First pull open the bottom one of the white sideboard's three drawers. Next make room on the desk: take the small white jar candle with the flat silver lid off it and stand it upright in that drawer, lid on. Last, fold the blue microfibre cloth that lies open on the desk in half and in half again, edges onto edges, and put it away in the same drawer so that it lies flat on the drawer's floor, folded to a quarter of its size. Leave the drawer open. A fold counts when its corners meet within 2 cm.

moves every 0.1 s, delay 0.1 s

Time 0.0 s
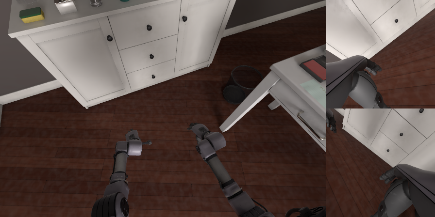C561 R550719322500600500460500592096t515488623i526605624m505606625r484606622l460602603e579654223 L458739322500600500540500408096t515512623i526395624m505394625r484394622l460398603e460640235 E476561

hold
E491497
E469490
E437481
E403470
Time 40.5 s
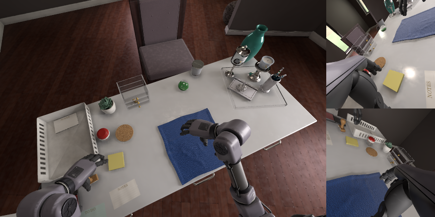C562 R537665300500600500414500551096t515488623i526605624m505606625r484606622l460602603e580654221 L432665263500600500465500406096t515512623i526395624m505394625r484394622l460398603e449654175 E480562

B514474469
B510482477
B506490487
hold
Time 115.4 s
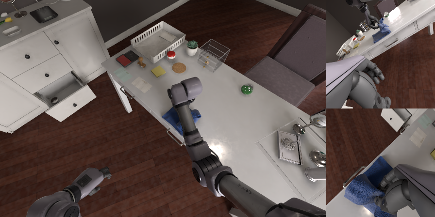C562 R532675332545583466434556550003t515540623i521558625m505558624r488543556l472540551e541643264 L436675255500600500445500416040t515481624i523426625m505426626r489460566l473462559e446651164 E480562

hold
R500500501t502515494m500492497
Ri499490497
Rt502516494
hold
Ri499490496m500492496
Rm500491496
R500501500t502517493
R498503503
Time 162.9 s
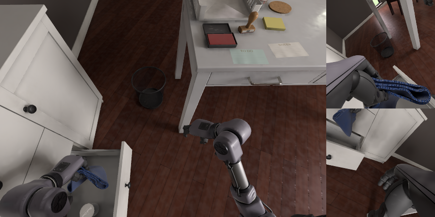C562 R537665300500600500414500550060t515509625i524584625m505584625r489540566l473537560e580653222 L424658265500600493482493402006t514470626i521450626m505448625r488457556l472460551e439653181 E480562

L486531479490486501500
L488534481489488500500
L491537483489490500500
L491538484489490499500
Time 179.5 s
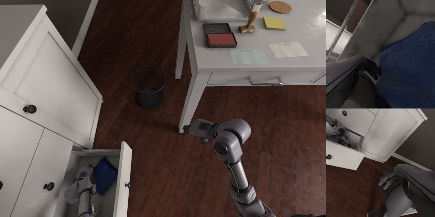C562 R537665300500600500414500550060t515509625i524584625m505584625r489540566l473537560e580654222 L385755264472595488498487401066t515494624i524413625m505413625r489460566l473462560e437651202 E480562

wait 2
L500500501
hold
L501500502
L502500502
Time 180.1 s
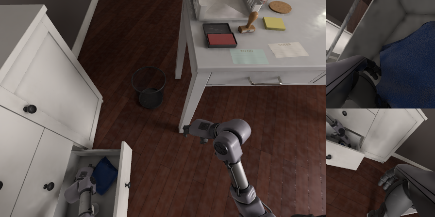C562 R537665300500600500414500550060t515509625i524584625m505584625r489540566l473537560e580654222 L385754264472595488497487401068t515495625i524411625m505412625r489460566l473462560e437651202 E480562

L502500503
L502500503
L502500503
L502500503
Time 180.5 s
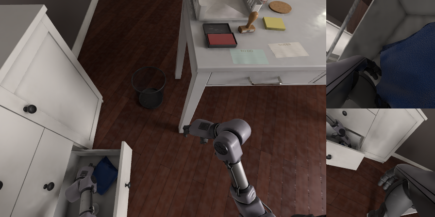C562 R537665300500600500414500550060t515509625i524584625m505584625r489540566l473537560e580654222 L386754266472595488497487401068t515495625i524411625m505412625r489460566l473462560e438651203 E480562

L502500503i500501500
hold
L501501501
L501501501
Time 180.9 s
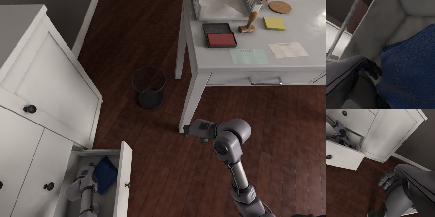C562 R537665300500600500414500550060t515509625i524584625m505584625r489540566l473537560e580654222 L387754267472595488497487401068t515495625i524412625m505412625r489460566l473462560e438651204 E480562

L501500501
Li500499500
hold
hold
L500500500501500500500t500502500i500498500m500498500
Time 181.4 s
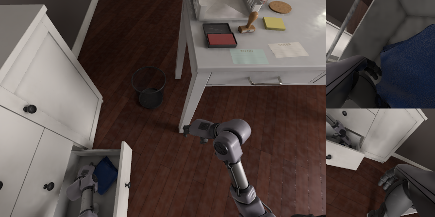C562 R537665300500600500414500550060t515509625i524584625m505584625r489540566l473537560e580654222 L387754267472595488497487401068t515495625i524412625m505412625r489460566l473462560e438651204 E480562

L499499499
L497498497502500500500t500504500i500496500m500496500
L496498496503501500500t500502500i500498500m500498500
L495498496503501500500t500504500i500496500m500496500
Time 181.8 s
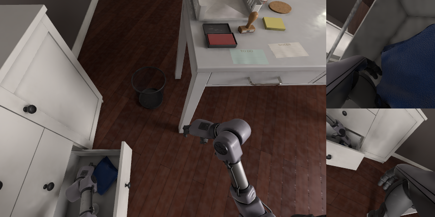C562 R537665300500600500414500550060t515509625i524584625m505584625r489540566l473537560e580654222 L387754267472595490498488401072t515497625i524410625m505410625r489460566l473462560e438651203 E480562

L495497496503501500500
L497495496503500499500
L499492496503500497500t501500500m500501500
L503488496502498494500t501495500i500503500m500503500r500500499l500500499
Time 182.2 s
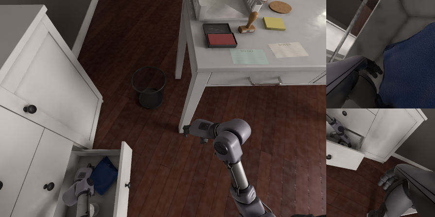C562 R537665300500600500414500550060t515509625i524584625m505584625r489540566l473537560e580653222 L385753265472596494496493400079t515501625i525406626m505406625r489460566l473462560e437652199 E480562

L507486495501496492500t500499500i500501500m500501500r500500501l500501500
L512489496502492492500m500501500l500500501
L517494498503488492500t500493500i500504500m500505500r500500499l500500499
L522499500503485492500t500499500i500501500m500501500r500500499l500499500
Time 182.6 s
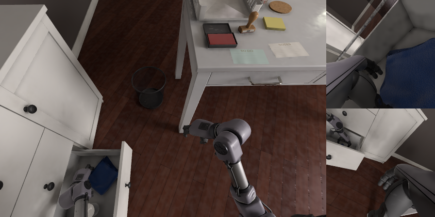C562 R537665300500600500414500550060t515509625i524584625m505584625r489540566l473537560e580653222 L388748263482598495502496400076t515499625i525407626m505408625r489460566l473463560e437652191 E480562

L525502501503483493500t500497500i500504500m500504500r500501500
L525504502504482493500t500498500i500502500r500500501
L524504501504482494500t500487499i500507500m500507499r500500499l500500498
L520505501503485495500t500499500i500501500m500501500r500499500l500501500
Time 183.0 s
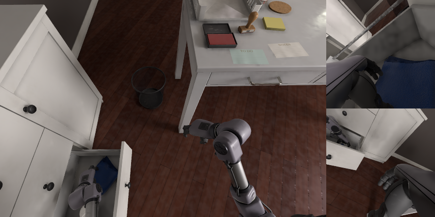C562 R537665300500600500414500550060t515509625i524584625m505584625r489540566l473537560e580654222 L399748264495600498528499404067t515494625i524412626m505413625r489460566l473462559e445654188 E480562

L515508500502489496500t500494500i500504500m500503500
L508510500501494498500t500505500i500499500m500498501r500500501l500500501
L504510501501497499500
L501509501500501500500m500498500
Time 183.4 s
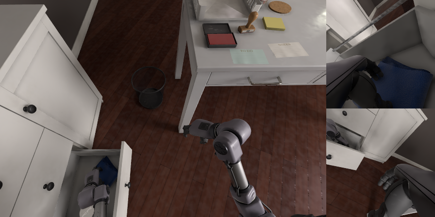C562 R537665300500600500414500550060t515509625i524584625m505584625r489540566l473537560e580654222 L405752264500600500541500409060t515490624i524415626m505415625r489460566l473463559e450655188 E480562

L499507500500504500500
L498504500500508500500
L499501500500511500500
L500500501500514500500
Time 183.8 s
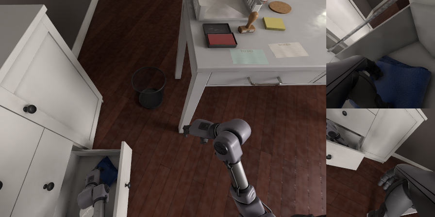C562 R537665300500600500414500550060t515509625i524584625m505584625r489540566l473537560e580654222 L404754264500600500534500406064t515492624i524414626m505414625r489460566l473462559e449655191 E480562

L500501502500515500500t499501500i500499500m500499500
L500500503500515500500
L501500504500515499500
L501500505500515499500
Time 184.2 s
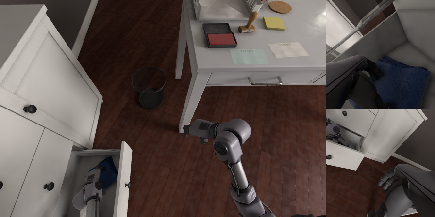C562 R537665300500600500414500550060t515509625i524584625m505584625r489540566l473537560e580654222 L405754265499600500514500401064t515493624i524414626m505414625r489460566l473462559e445654191 E480562

L500500506500515500500t500501500m500499501
L501500507500516500500
L502500507500515500500
L502500508500515499500m500498500
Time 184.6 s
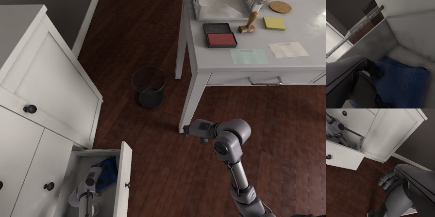C562 R537665300500600500414500550060t515509625i524584625m505584625r489540566l473537560e580654222 L405754267499600501492500400065t515493624i524413626m505414626r489460566l473462559e439653195 E480562

L502501509499515499500
L502500510499515500500
L502500511500515500500
L502499509500512500500i500499499m500499500
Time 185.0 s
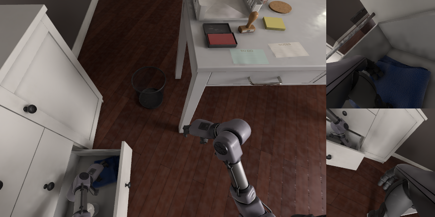C562 R537665300500600500414500550060t515509625i524584625m505584625r489540566l473537560e580654222 L406754271499600500471500404065t515494624i524413626m505413625r489460566l473462559e435651202 E480562

L501497506500508500500t500499500i500499500
L501494503500505500500m500500499
L501489500t500498500i500503500m500502500
L499487495501497499500i500501500m500501500
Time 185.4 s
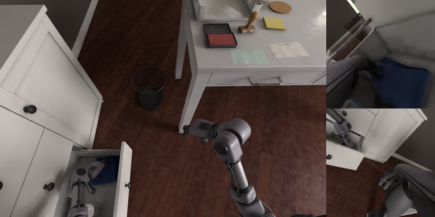C562 R537665300500600500414500550060t515509625i524584625m505584625r489540566l473537560e580654222 L406752273499600501461500408065t515493624i524413625m505413625r489460566l473462559e432649207 E480562

L497487490502493499500t500486500i500507500m500506500r500500498l500500499
L495492485505489499500t501473497i499513500m500513498r500500497l500500497
L494496480507486499500t500499500i500503500m500502500r500500501l500500501
L493500476508483499500t500506500i500501500m500501501r500500502l500500501
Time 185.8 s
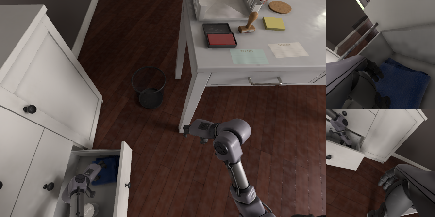C562 R537665300500600500414500550060t515509625i524584625m505584625r489540566l473537560e580653222 L405748269500600505471505404037t515475624i523423625m505422624r489460564l473462558e434651196 E480562

L493501476508482499500t499507501i500501500m500502501
L493501477508483498500
L493500479508484499500t500498500
L494500484506487499500
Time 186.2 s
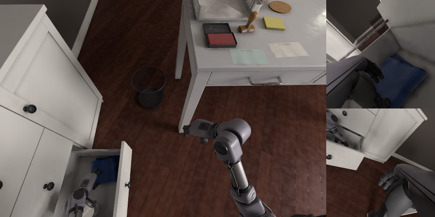C562 R537665300500600500414500550060t515509625i524584625m505584625r489540566l473537560e580653222 L402748260500599516496516401044t515482624i523424625m505424625r489460566l473462559e435652181 E480562

L497501490504492499500
L499500496
L500500499
hold
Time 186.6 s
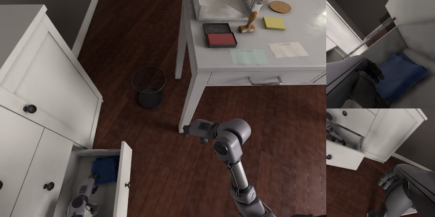C562 R537665300500600500414500550060t515509625i524584625m505584625r489540566l473537560e580653222 L400748256499598521506521402043t515482624i523424625m505424625r489460566l473462559e436651174 E480562

hold
L500503499500499500500
L500507497500498500500
L500511496500497500500
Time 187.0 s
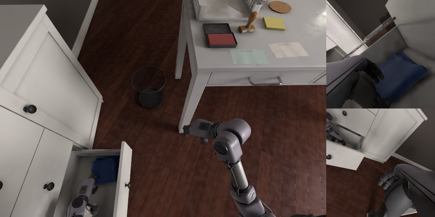C562 R537665300500600500414500550060t515509625i524584625m505584625r489540566l473537560e580654222 L400749256499598521507521402043t515482624i523424625m505424625r489460566l473462559e436651174 E480562

L499514496500497500500
L500514497
L499512499t500499500i500502500m500502500
L499509500i500501500m500501500
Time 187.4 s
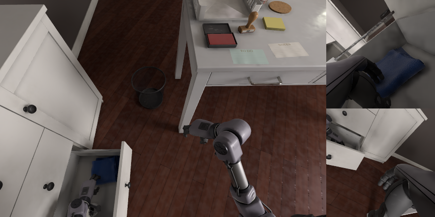C562 R537665300500600500414500550060t515509625i524584625m505584625r489540566l473537560e580654222 L400753255498598521510521403043t515482624i523424625m505424625r489460566l473462559e435651178 E480562

L499505501501500500500t500494499i500503499m500503499r500500498l500500499
L500503501502500500500t500498500i500503500m500503500r500500499l500500501
L500502501502500500500t500496500i500504500m500504500r500500501l500500501
L500500501502500500500t500497500i500504500m500504500r500500501
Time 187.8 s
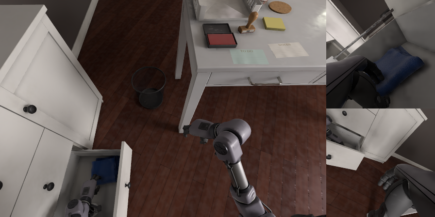C562 R537665300500600500414500550060t515509625i524584625m505584625r489540566l473537560e580654222 L400756255498597523510523403036t515478624i523427625m505427625r489460565l473462559e433651181 E480562

L500500501t500499500i500501500m500501500
L500500502t500495499i500503499m500502499r500500498l500500498
L500500502499500500500t501490498i500505499m500505499r500500497
L500500503498500500500t501488498i500505499m500505499r500500497l500500497
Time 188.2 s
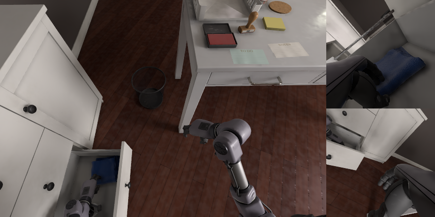C562 R537665300500600500414500550060t515509625i524584625m505584625r489540566l473537560e580654222 L400756256498597524510524403029t515475624i523430625m505430624r489460565l473462559e432651182 E480562

L500499503497500500500i500505499m500505499r500500497
L501499503495500499500t500494499i500505500m500504500r500500497l500500498
L501499502493500499500t500496499m500504500r500500497l500500498
L500498503492500499500t500496499i500504500m500504500r500500497l500500498
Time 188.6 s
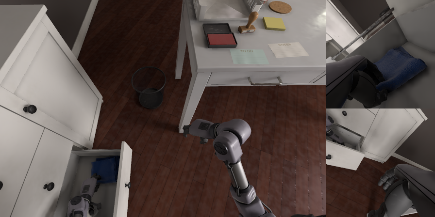C562 R537665300500600500414500550060t515509625i524584625m505584625r489540566l473537560e580654222 L400755257499598519510519402014t516464622i522435624m505435624r489460561l473462556e434651182 E480562

L500498503491500500500t500496499i500504499m500504499r500499497l500500498
L499498503490500500500t500496499i500504499m500504499r500499497l500499498
L500498503489500500500t500495499i500504499l500499498
L499498503490500499500m500503499r500499498l500499498
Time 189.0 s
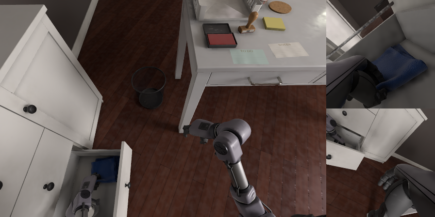C562 R537665300500600500414500550060t515509625i524584625m505584625r489540566l473537560e580654222 L400754258500600506510506401010t516463622i522438624m505439624r488459557l473462554e438653184 E480562

L499498503490499499500l500499498
L499499502493499500500i500504500m500503500r500499499
L500500501495500500500t501495499r500499500l500499499
Lt501494498i500504499m500503499r500499500
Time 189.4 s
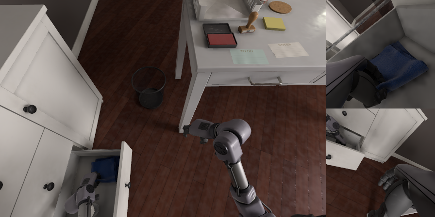C562 R537665300500600500414500550060t515509625i524584625m505584625r489540566l473537560e580654222 L400754258501600494510494401009t515463622i522439625m505440624r488458556l472461551e440653188 E480562

Lt501493498i500505499m500504499
hold
hold
L500500500t501492498m500504499
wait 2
Lt501491497i500505498m500504498
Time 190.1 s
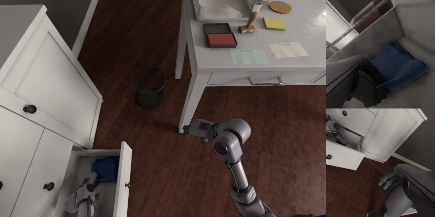C562 R537665300500600500414500550060t515509625i524584625m505584625r489540566l473537560e580654222 L400754258501600493510493401008t516463623i522440625m505441624r488457556l472460551e440653189 E480562

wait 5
L500496501498500501500
L501492502496500501500
L502486504494500502500
L502481505491500502500
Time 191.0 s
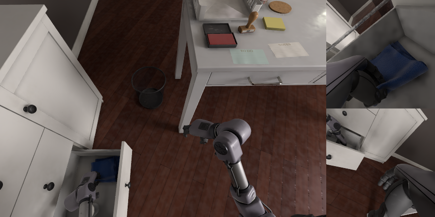C562 R537665300500600500414500550060t515509625i524584625m505584625r489540566l473537560e580654222 L400751259500599489510489401007t516463623i522440625m505441624r488457556l472460551e441653188 E480562

L503477507489499503500
L503476508488499504500m500504499
L503475509487499505500
L503476509487499506500
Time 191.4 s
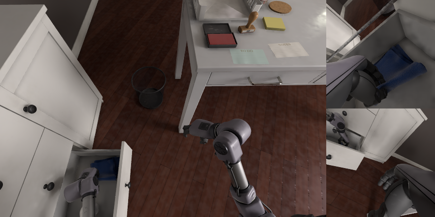C562 R537665300500600500414500550060t515509625i524584625m505584625r489540566l473537560e580654222 L401742261495596474512475404007t516463623i522441624m505441624r488457556l472460551e444654189 E480562

L502476509487499506500
L503476509488498506500
L503476509488498506500
L502478509489498505500
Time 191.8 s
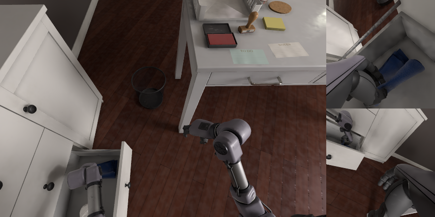C562 R537665300500600500414500550060t515509625i524584625m505584625r489540566l473537560e580654222 L402732264488590458517460410007t516463623i522441624m505442624r488457556l472460551e449654196 E480562

L502484507492499504500
L501489504495499503500
L501495501497500501500
hold
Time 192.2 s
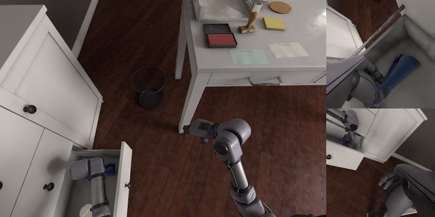C562 R537665300500600500414500550060t515509625i524584625m505584625r489540566l473537560e580654222 L402725266484584449521452415007t516463623i522441624m505442624r488457556l472460551e452654202 E480562

hold
hold
hold
hold
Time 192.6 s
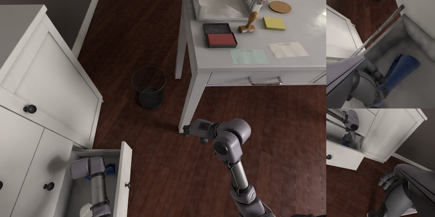C562 R537665300500600500414500550060t515509625i524584625m505584625r489540566l473537560e580654222 L402725266484584448520452415007t516463623i522441624m505442624r488457556l472460551e452654202 E480562

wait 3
L500497500501500501500
L500494500
L501489500503501502500
L501484500504501502500
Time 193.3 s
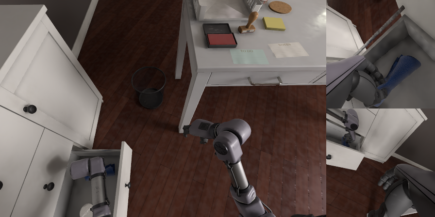C562 R537665300500600500414500550060t515509625i524584625m505584625r489540566l473537560e580654222 L402724266484584449521452414007t516463623i522441624m505442624r488457556l472460551e452654202 E480562

L502482500505501502500
L502483500504501502500
L501488500503501502500
L501491501502501501500
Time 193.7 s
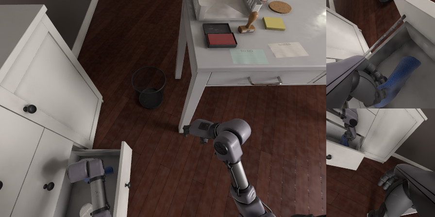C562 R537665300500600500414500550060t515509625i524584625m505584625r489540566l473537560e580653222 L403717266480587455521459411007t515463623i522441624m505442625r488457556l472460551e455655197 E480562

hold
L500498500
hold
hold
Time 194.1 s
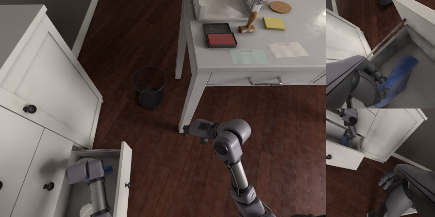C562 R537665300500600500414500550060t515509625i524584625m505584625r489540566l473537560e580654222 L403715266479588457520461410007t515463623i522441624m505441625r488457556l472460551e455655196 E480562

hold
hold
hold
hold
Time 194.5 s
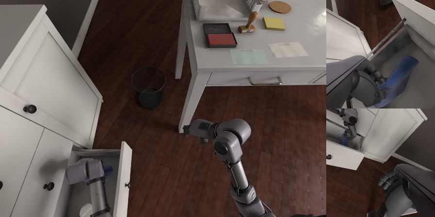C562 R537665300500600500414500550060t515509625i524584625m505584625r489540566l473537560e580654222 L403715266479588457520460410007t515463623i522441624m505441625r488457556l472460551e455655196 E480562

hold
hold
hold
hold
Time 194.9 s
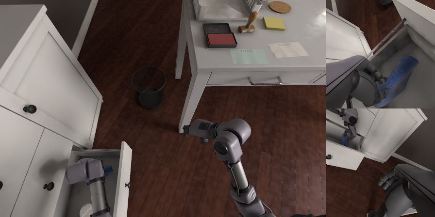C562 R537665300500600500414500550060t515509625i524584625m505584625r489540566l473537560e580654222 L403715266479588457520460410007t515463623i522441624m505441625r488457556l472460551e455655196 E480562

hold
hold
hold
hold
L499501498499499501500
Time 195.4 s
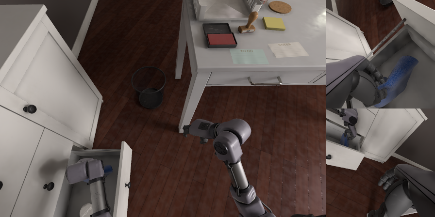C562 R537665300500600500414500550060t515509625i524584625m505584625r489540566l473537560e580654222 L403715266479588457520460410007t515463623i522441624m505441625r488457556l472460551e455655196 E480562

L499502496497499501500
L499504493495498502500
L498506490492498503500
L497508488491497503500
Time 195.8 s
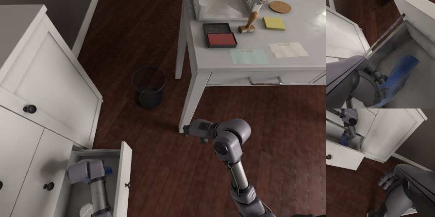C562 R537665300500600500414500550060t515509625i524584625m505584625r489540566l473537560e580654222 L402716264478585452523456413007t515463623i522441624m505442625r488457556l472460551e456655196 E480562

L496508488492497503500
L496509487493498502500
L496510487494498500500
L495511487494498500500
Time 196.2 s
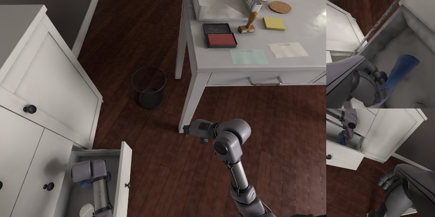C562 R537665300500600500414500550060t515509625i524584625m505584625r489540566l473537560e580654222 L401719259477579443527449419007t515463623i522441624m505442625r488457556l472460551e455655198 E480562

L495510488495498500500
L497507491496499500500
L498505495
L499503497
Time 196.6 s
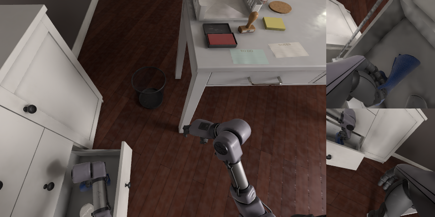C562 R537665300500600500414500550060t515509625i524584625m505584625r489540566l473537560e580654222 L399723254479574437529443423007t515463623i522441624m505442624r488457556l472460551e453654198 E480562

hold
hold
hold
hold
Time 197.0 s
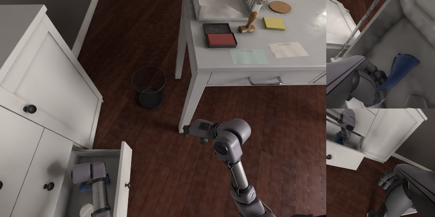C562 R537665300500600500414500550060t515509625i524584625m505584625r489540566l473537560e580654222 L399724253479574436529442423007t515463623i522441624m505442624r488457556l472460551e453654198 E480562

hold
hold
hold
hold
L500497503
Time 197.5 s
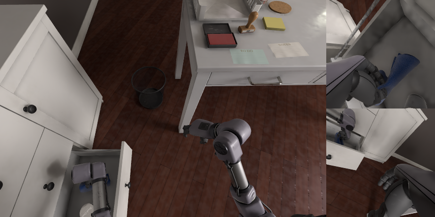C562 R537665300500600500414500550060t515509625i524584625m505584625r489540566l473537560e580654222 L399724253479574436529443423007t515463623i522441624m505442624r488457556l472460551e453654198 E480562

L500493506501500501500
L500486511503501503500
L501482514504502505500
L501479517505503506500
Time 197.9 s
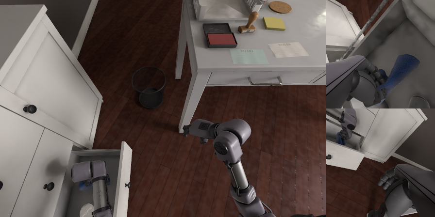C562 R537665300500600500414500550060t515509625i524584625m505584625r489540566l473537560e580654222 L399721255477575438530444422007t515463623i522441624m505442624r488457556l472460551e454654198 E480562

L502479518505503505500
L501478519505503505500
L500478519505504505500
L500479520504505505500
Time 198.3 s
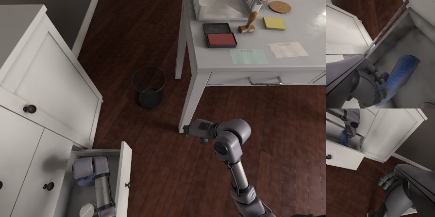C562 R537665300500600500414500550060t515509625i524584625m505584625r489540566l473537560e580654222 L399712263469577444530453417007t515463623i522441624m505442625r488457556l472460551e458654200 E480562

L501479520504505504500
L501480520504504504500
L501482517504504504500
L500486513503503503500
